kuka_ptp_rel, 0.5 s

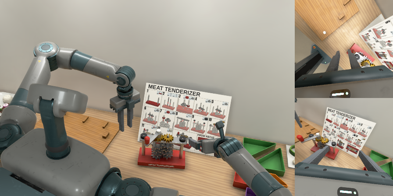R joints 95 77 -99 128 -111 31 -157, 608 -273 228, 65 53 -54, 63 -78 0, 128. L joints 107 27 -100 111 -77 82 -29, 539 81 199, 1 0 -100, 94 -34 1, 34. Torso joints 730. Base. Camera -460 -565 1169, 73 39 -57, 49 -87 2

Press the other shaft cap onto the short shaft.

R: PTP_REL {A1 -0.13, A2 0.01, A3 -0.07, A4 -0.05, A5 -0.11, A6 -0.16, A7 -0.02}
L: PTP_REL {A1 -3.51, A2 10.97, A3 -4.31, A4 11.26, A5 -7.85, A6 -3.06, A7 0.82}
SET_torso({t1 1.0})
